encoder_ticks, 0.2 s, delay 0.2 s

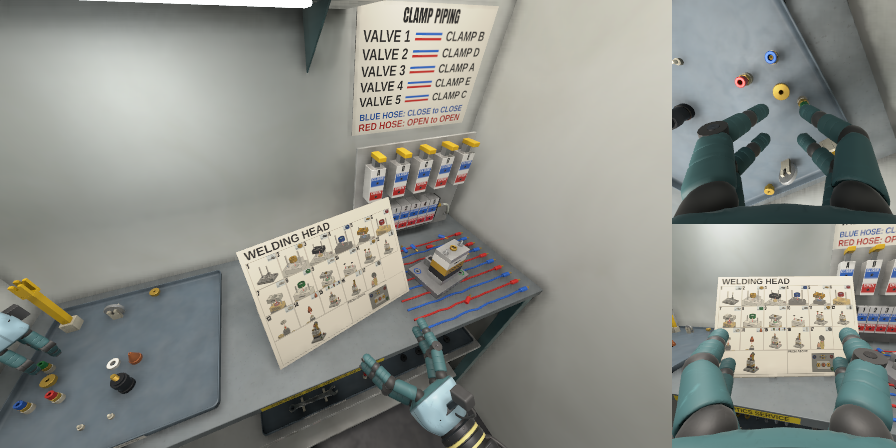R joints -38 37 -22 135 9 9 93, 356 -64 1012, 76 64 7, 64 -77 0, 112, tips 19 -66 131, 19 66 131, -19 66 131, -19 -66 131. L joints 88 107 -105 76 -85 74 52, 248 682 934, 0 -1 -100, 11 99 -1, 31, tips 19 23 131, 19 -24 131, -19 -24 131, -19 23 131. Torso joints 757. Base. Camera 136 16 1469, 77 12 -62, 16 -99 0
1613,2469,1802,3581,2151,2152,3109,112,19,-66,131,19,66,131,-19,66,131,-19,-66,131,3053,3269,848,2916,1084,2889,2636,31,19,23,131,19,-24,131,-19,-24,131,-19,23,131,757,0,0,2048

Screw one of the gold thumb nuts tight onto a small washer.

1613,2469,1802,3582,2153,2151,3107,112,19,-66,131,19,66,131,-19,66,131,-19,-66,131,3046,3255,818,2904,1090,2853,2641,30,19,23,131,19,-23,131,-19,-23,132,-19,23,131,756,0,0,2048
